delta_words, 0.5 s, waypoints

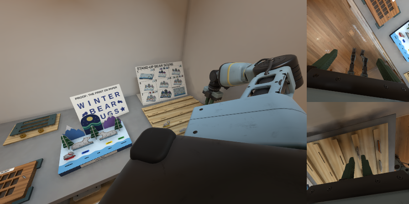R 366 457 635, -1 100 1, 41 1 -91, 19. L -428 209 -14, 0 100 0, 45 0 89, 110. Base. Head -63 34. Camera 540, 0 56 83, 100 0 0

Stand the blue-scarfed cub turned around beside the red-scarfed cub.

R down 36 near 4 tipaway 0 L right 0 B500500500
